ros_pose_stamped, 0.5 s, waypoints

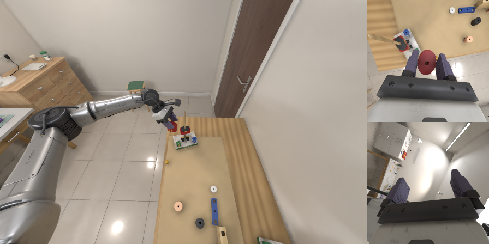R -157 -241 988, -85 49 -20, -41 -35 84, 94. L 559 252 338, 5 -56 -83, -100 -10 1, 41. Base. Head 25 51. Camera 229 33 832, 57 27 -78, 43 -90 0
right_pose: {position: {x: -0.1570, y: -0.2409, z: 0.9882}, orientation: {x: 0.551, y: -0.545, z: -0.611, w: 0.159}}
right_gripper: {position: 0.0940}
left_pose: {position: {x: 0.5592, y: 0.2524, z: 0.3383}, orientation: {x: 0.709, y: -0.642, z: 0.215, w: 0.199}}
left_gripper: {position: 0.0406}
base: {forward: 0.0000, left: 0.0000, turn_left: 0.000}
head: {pan: 0.441, tilt: 0.891}

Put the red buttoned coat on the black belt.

right_pose: {position: {x: -0.1569, y: -0.2412, z: 0.9883}, orientation: {x: 0.551, y: -0.545, z: -0.611, w: 0.159}}
left_pose: {position: {x: 0.6178, y: 0.2623, z: 0.3808}, orientation: {x: 0.816, y: -0.499, z: 0.249, w: 0.153}}
left_gripper: {position: 0.0364}
base: {forward: 0.0001, left: 0.0000, turn_left: 0.000}
